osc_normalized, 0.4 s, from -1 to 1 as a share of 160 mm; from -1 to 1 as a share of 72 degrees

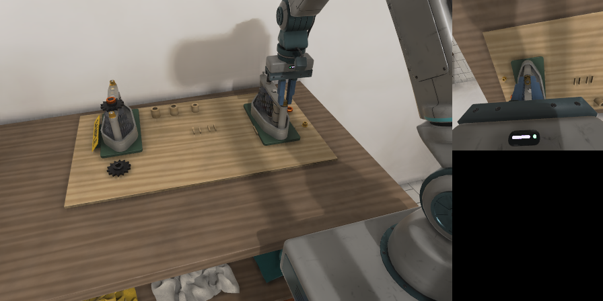R 569 46 146, 0 0 -100, 9 100 0, 12. Base. Camera -132 403 613, 74 -20 -64, -27 -96 -1

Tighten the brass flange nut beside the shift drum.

[0.000, 0.000, 0.000, 0.000, 0.001, -0.640, 1.00, 0.000, 0.000, 0.000]
